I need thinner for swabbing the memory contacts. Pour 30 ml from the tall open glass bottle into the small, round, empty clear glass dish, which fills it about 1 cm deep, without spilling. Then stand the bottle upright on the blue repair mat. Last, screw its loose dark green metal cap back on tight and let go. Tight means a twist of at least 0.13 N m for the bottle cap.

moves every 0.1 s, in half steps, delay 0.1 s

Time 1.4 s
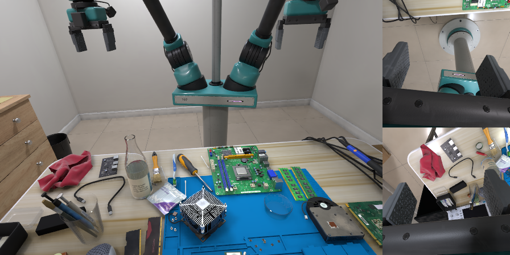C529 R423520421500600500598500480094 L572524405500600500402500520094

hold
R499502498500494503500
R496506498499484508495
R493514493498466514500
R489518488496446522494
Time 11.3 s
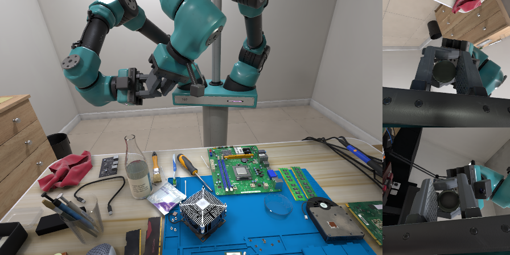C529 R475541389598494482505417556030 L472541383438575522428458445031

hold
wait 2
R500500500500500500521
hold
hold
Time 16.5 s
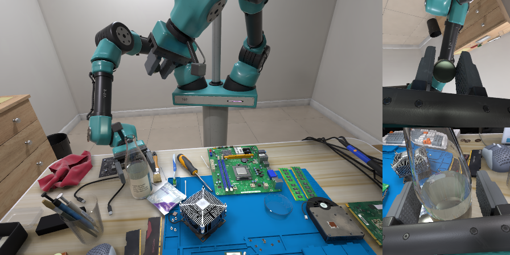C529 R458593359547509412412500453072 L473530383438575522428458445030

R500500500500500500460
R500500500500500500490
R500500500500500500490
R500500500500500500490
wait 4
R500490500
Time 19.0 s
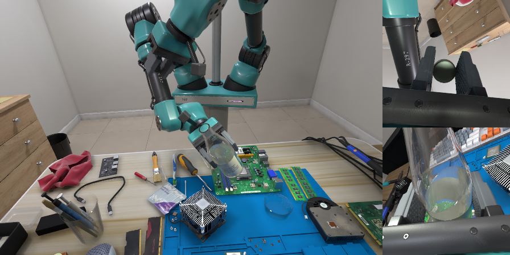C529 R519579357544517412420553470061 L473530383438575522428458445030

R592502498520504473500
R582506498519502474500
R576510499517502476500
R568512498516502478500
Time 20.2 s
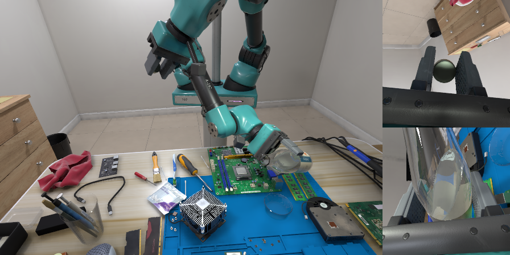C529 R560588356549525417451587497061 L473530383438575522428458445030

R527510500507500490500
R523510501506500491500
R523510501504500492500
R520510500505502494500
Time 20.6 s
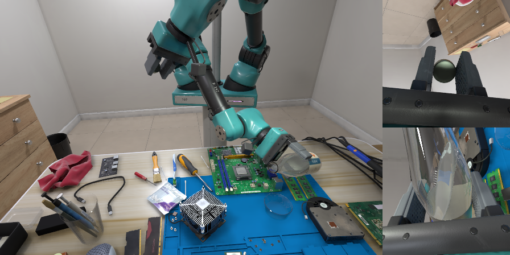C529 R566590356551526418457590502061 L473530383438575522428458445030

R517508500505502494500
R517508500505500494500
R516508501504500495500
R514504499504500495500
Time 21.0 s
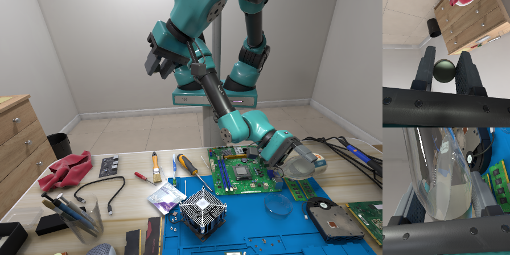C529 R570592356552527419461592506061 L473530383438575522428458445030

R512504499504500495500
R512504499502500496500
R510506500502500496500
R510504500502500496500
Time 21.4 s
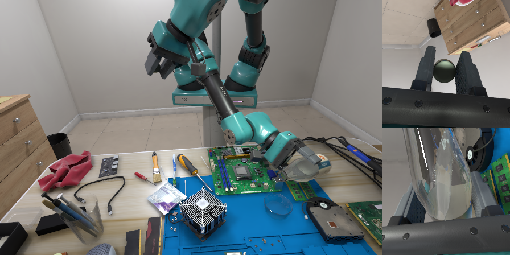C529 R573594356553527419464593508061 L473530383438575522428458445030

R506504501502500496500
R506502501
hold
hold
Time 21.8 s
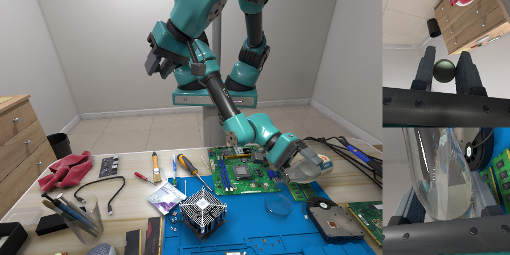C529 R574595356553527420466593509061 L473530383438575522428458445030

hold
hold
hold
hold
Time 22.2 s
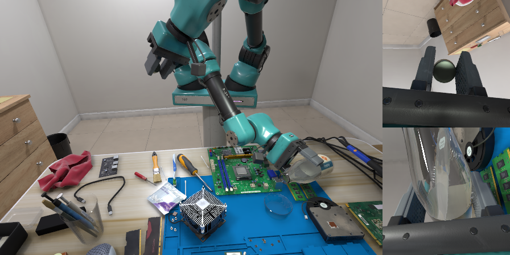C529 R574595356553527420466593509061 L473530383438575522428458445030

hold
hold
hold
hold
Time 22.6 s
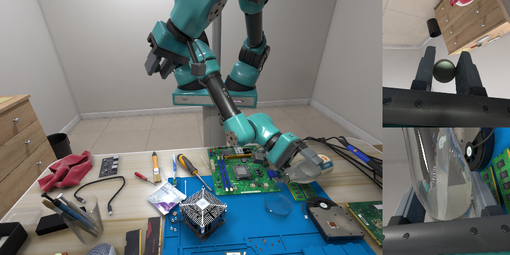C529 R574595356553527420466593509061 L473530383438575522428458445030

R500498500502500499500
hold
R500498500500500497500
R502498499500500497500
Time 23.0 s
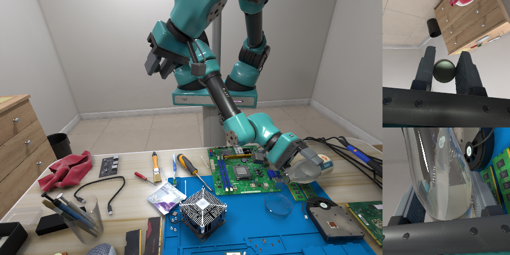C529 R574595356553527420466594509061 L473530383438575522428458445030

R502498499502500496500
hold
R502498499500500497500
R502498499502500496500
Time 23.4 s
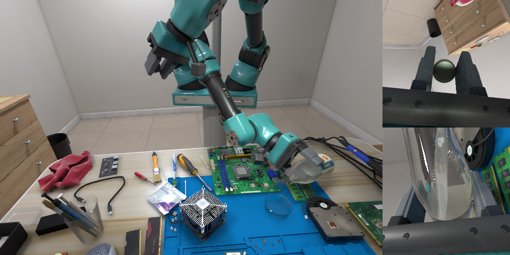C529 R575595355554527420468594510061 L473530383438575522428458445030

hold
R502498499502500496500
R502498499502500496500
R502498499502500496500
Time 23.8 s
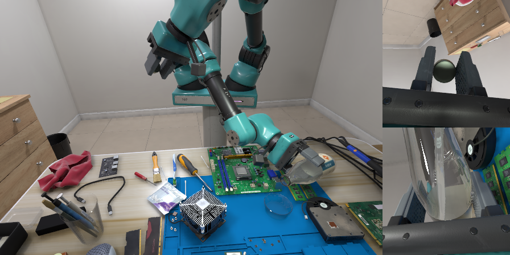C529 R575594355554527421471595512061 L473530383438575522428458445030

R502498499502500496500
hold
R501498502502500496500
R501498502
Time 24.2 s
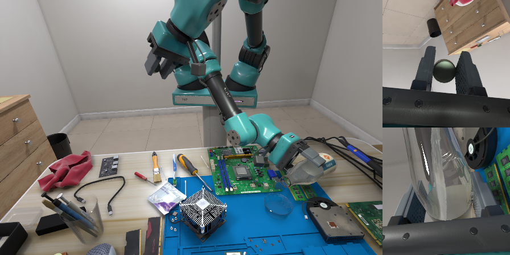C529 R575594355555527421473595513061 L473530383438575522428458445030

R502496499502500496500
hold
R500496500502500496500
hold
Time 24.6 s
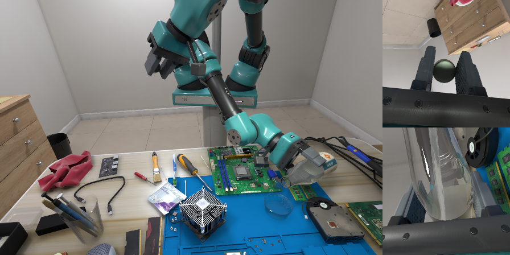C529 R576594355556527421475596515061 L473530383438575522428458445030

R500494500502500499500
R500494500502500499500
R500494500502500496500
hold
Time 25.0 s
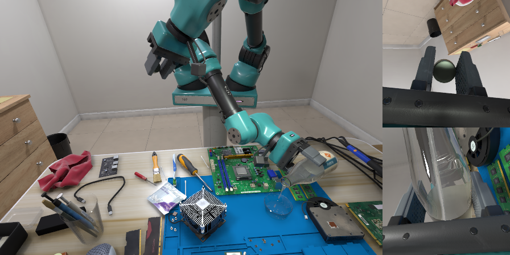C529 R576593355556527422476596516061 L473530383438575522428458445030

hold
hold
hold
hold
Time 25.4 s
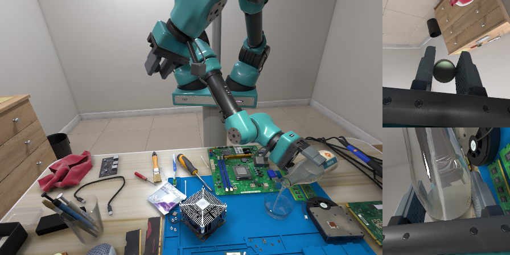C529 R576593355556527422477596516061 L473530383438575522428458445030

hold
hold
hold
hold
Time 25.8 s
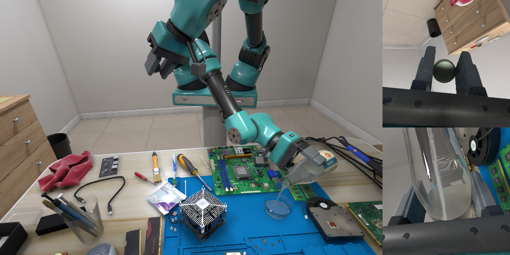C529 R576593355556527422477596516061 L473530383438575522428458445030

hold
hold
hold
hold
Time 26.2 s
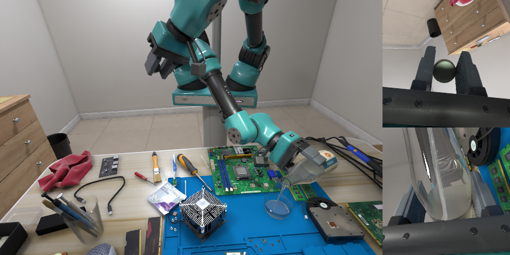C529 R576593355556527422477596516061 L473530383438575522428458445030

hold
hold
hold
hold
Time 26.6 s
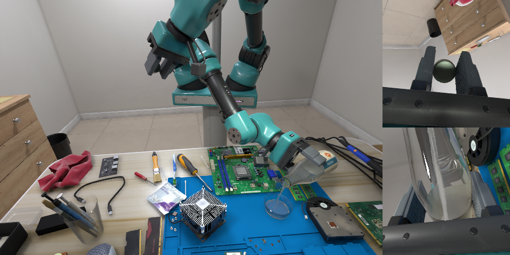C529 R576593355556527422477596516061 L473530383438575522428458445030

hold
hold
hold
hold
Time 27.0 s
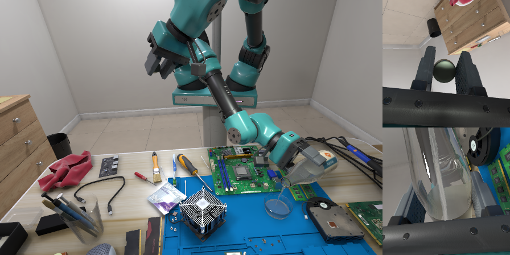C529 R576593355556527422477596516061 L473530383438575522428458445030

hold
hold
hold
hold
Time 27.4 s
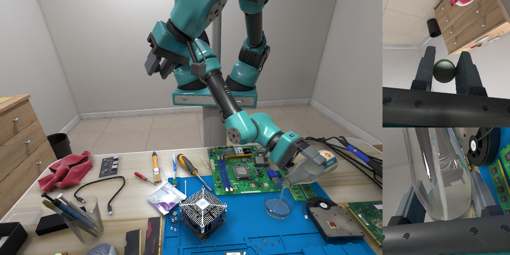C529 R576593355556527422477596516061 L473530383438575522428458445030

hold
hold
hold
hold
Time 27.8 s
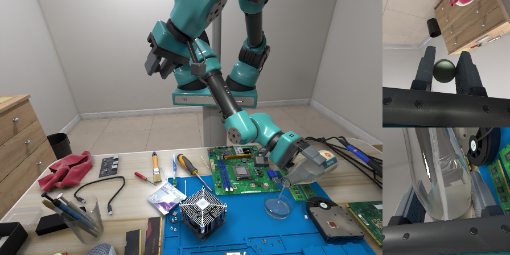C529 R576593355556527422477596516061 L473530383438575522428458445030

hold
hold
hold
hold
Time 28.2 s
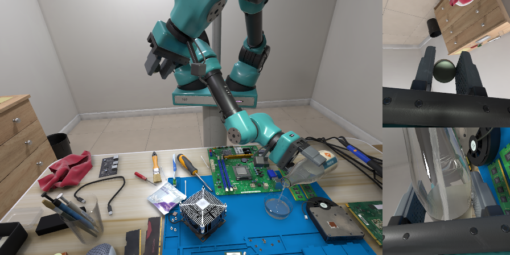C529 R576593355556527422477596516061 L473530383438575522428458445030

hold
hold
R500498500
hold
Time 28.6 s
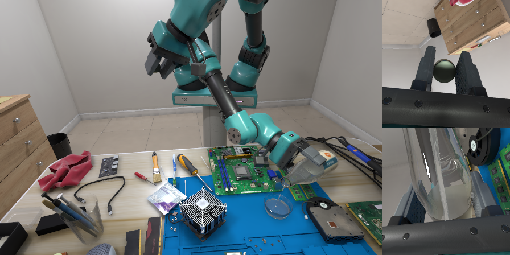C529 R576593355556527422477596516061 L473530383438575522428458445030

hold
hold
hold
hold
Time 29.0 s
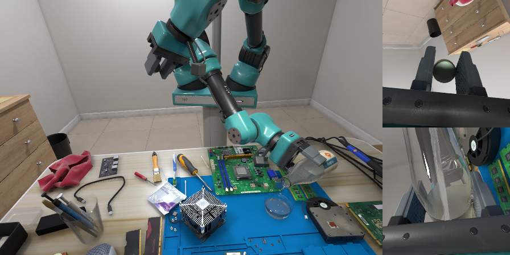C529 R576593355556527422477596516061 L473530383438575522428458445030

hold
hold
hold
hold
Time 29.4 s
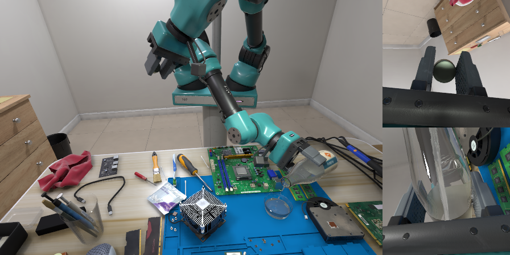C529 R576593355556527422477596516061 L473530383438575522428458445030

hold
hold
hold
hold
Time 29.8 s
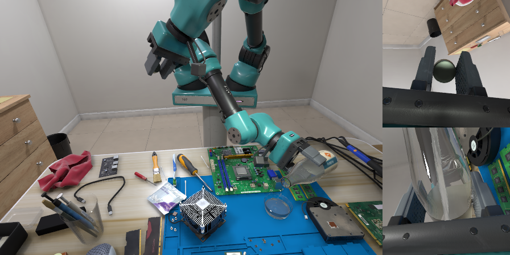C529 R576593355556527422477596516061 L473530383438575522428458445030

hold
hold
hold
hold
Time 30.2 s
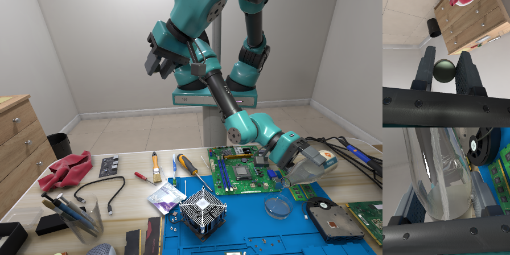C529 R576593355556527422477596516061 L473530383438575522428458445030

hold
hold
R500502500498500501500
R500504500498500504500
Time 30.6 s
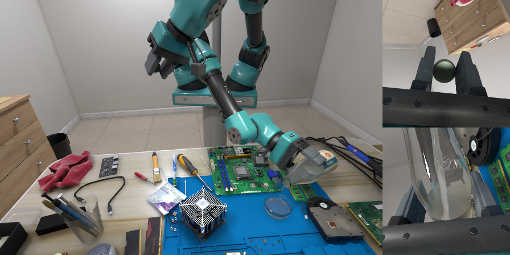C529 R576593355556527422477596516061 L473530383438575522428458445030

R498506501496500505500
R498506501495500506500
R500508500495500506500
R500506500496500505500
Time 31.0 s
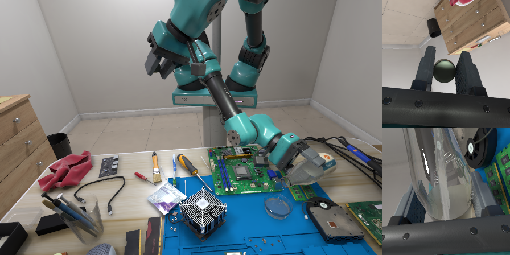C529 R575595355555527421473595513061 L473530383438575522428458445030

hold
hold
R500500500500500500500
hold
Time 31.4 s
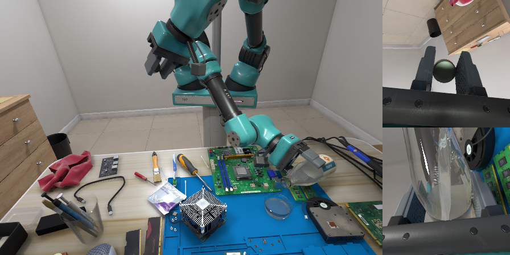C529 R575595355555527421471595512061 L473530383438575522428458445030

hold
hold
hold
hold
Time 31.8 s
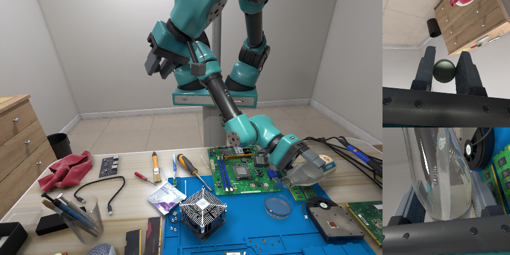C529 R575596355554527421471595512061 L473530383438575522428458445030

hold
hold
hold
hold
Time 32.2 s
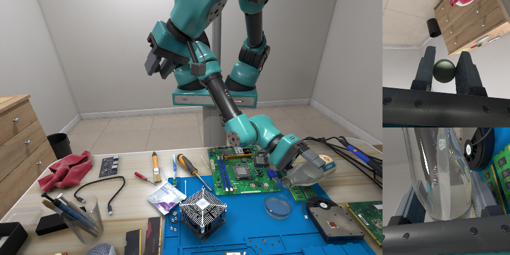C529 R575595355554527421471595512061 L473530383438575522428458445030

R498498501498500501500
R494490499496500505500
R490482497493500507500
R482470496488498514500
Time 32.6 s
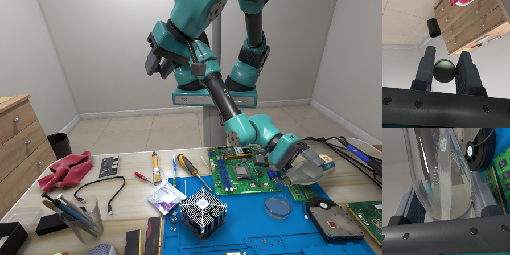C529 R575594355554527420468594510061 L473530383438575522428458445030

R473460493481498521500
R466454490476498525500
R467462492476498525500
R467464492474496526500
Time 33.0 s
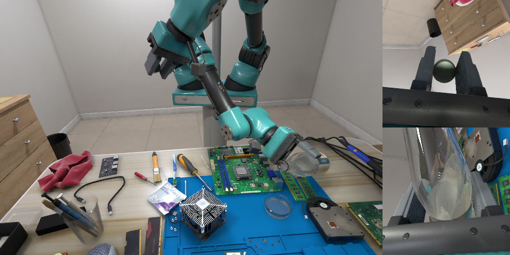C529 R569586353551523417453588496061 L473530383438575522428458445030

R467468492475496528500
R463470490475496528500
R466480490477496526500
R464486491477496526500
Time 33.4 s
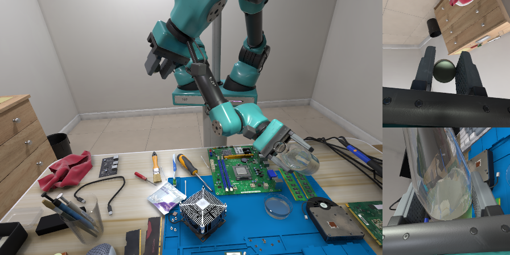C529 R561580351549518415437574479061 L473530383438575522428458445030

R465490493477494526500
R464494491477494526500
R463498490477494526500
R463498490475494528500
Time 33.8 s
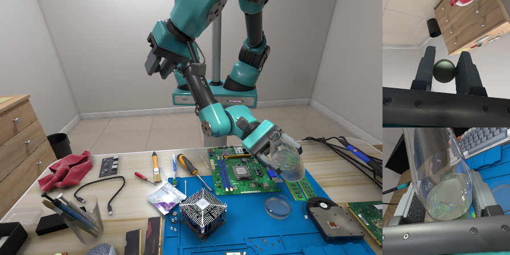C529 R553578349549513414424555465061 L473530383438575522428458445030

R460498489477492529500
R461498491478492528500
R460498489480492527500
R457500489479492530500
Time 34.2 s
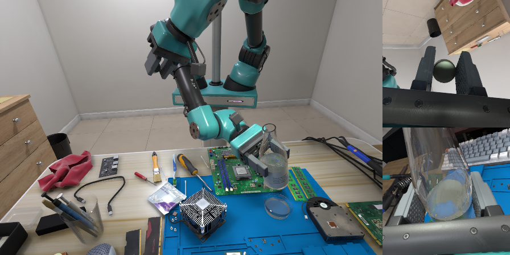C529 R545578347552510415417531453061 L473530383438575522428458445030

R456500490479490530500 L501498502
R447504489481490526500 L503492510
R441512486485488523500 L506488523500498497500
R455538488491490514500 L529490536499494486500
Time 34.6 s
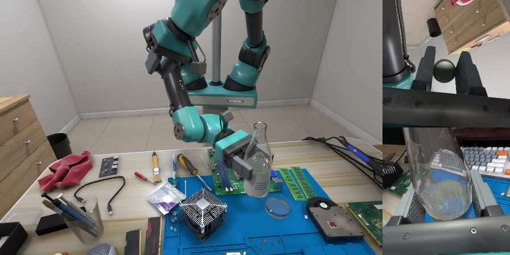C529 R534579345556508418417506444061 L473529384438575522428458444030

R475560493496494505500 L554502537499490471500
R492558499 L576524509495486459500
R496538501 L584548476492482451500
R500518500 L582558453491480450500
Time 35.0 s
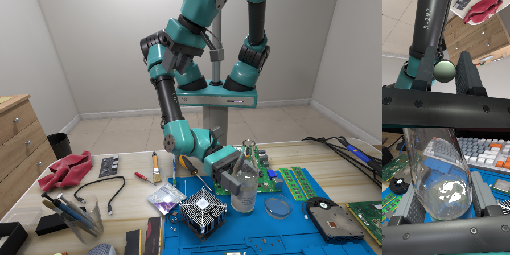C529 R529590343559509420420500441061 L486532388455588516426473439030

R500510500 L578556441489480451500
L577554432488480452500
L575550429484480454500
L575546426482480454500
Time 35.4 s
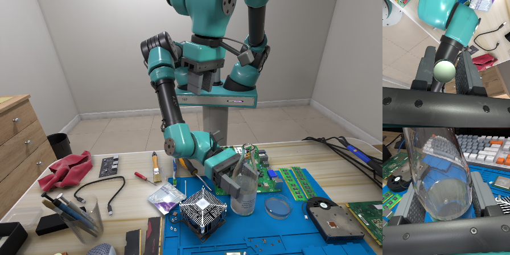C529 R529592343559509420419500441061 L503543376487599504430494429030

L574542425478480456500
L570540423477478458500
L571538417474478457500
L566532420472480458500
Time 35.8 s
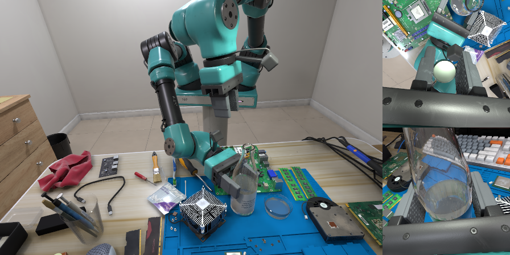C529 R529592343559509420419500441061 L518552359520597489442503419030

L559526428472482461500
L545520446476486470500
L529514465483490480500
L514506482
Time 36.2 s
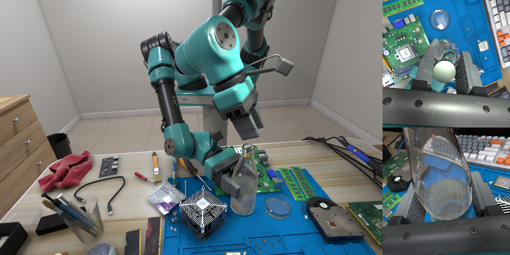C529 R529592343559509420419500441061 L529556346544587477453501412030

L504504495498500497500
hold
hold
L498506497
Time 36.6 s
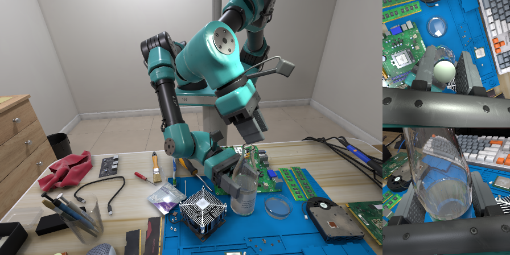C529 R529592343559509420419500441061 L530557345547585475453500412030

L495512494
L496522495
L498526497
L499524498
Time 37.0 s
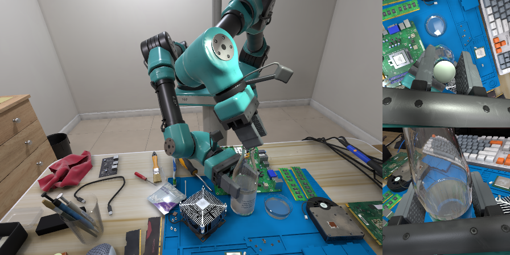C529 R529592343559509420419500441061 L530561344547585475453500412030

L500516500
L500510500
L500506500
hold
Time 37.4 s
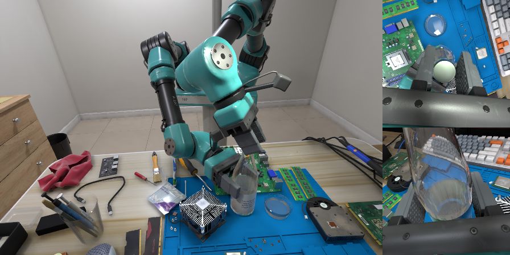C529 R529592343559509420419500441061 L530563344547585475453500412030

hold
L499504498500508500500
L499504498500518500500
L498504497500532500500
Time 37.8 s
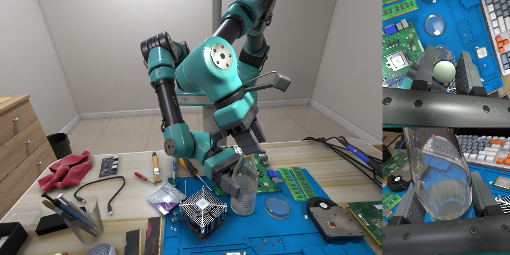C529 R529592343559509420419500441061 L530563344546585473450500413030

L496504495501544502500
L496506495501552502500
L495506496500554500500
L495504496500556500500
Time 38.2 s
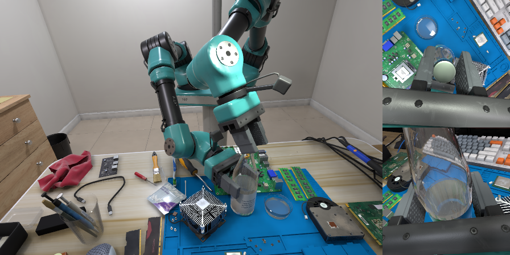C529 R529592343559509420419500441061 L529563343535585460425500434030

L493504497501556502500
L493506497501556502500
L493506497500556500500
L493504500500556500500
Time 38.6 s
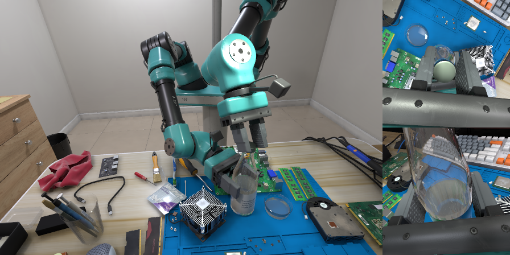C529 R529592343559509420419500441061 L527564342516585449405500470030

L493506500501556502500
L493504500501558502500
L494504502500556500500
L494504502500550500500
